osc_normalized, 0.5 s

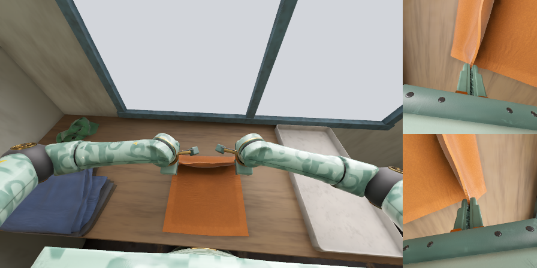R 437 -125 870, 35 0 -94, 94 -1 35, 3. L 426 122 869, 35 0 -94, -94 1 -35, 3. Base. Head 3 50. Camera 132 4 1402, 64 3 -77, 5 -100 0

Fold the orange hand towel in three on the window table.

[-0.185, 0.007, -0.215, 0.008, -0.129, -0.001, 0.99, -0.202, 0.007, -0.206, -0.006, -0.129, 0.001, 1.00, 0.000, 0.000, 0.000, 0.000, 0.000]
